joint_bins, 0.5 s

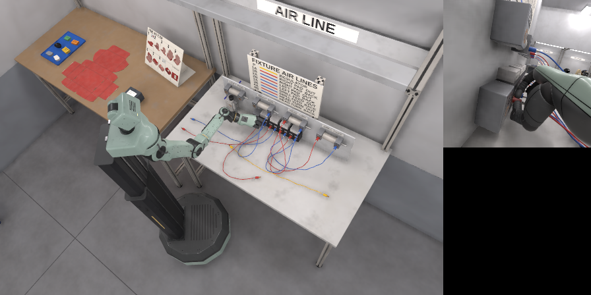R joints -56 26 59 -71 -70 114, 621 429 51, 61 10 -78, 70 -54 47, 0, tips 21 42 129, 26 68 132, 8 54 75, -13 52 67. Torso joints 745. Base. Camera 608 -826 1925, -12 50 -86, 99 -2 -15

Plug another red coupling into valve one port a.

128 128 128 128 128 128 15 128 124 128 127 134 128 128 128 129 128 128 129 128 128 128 128
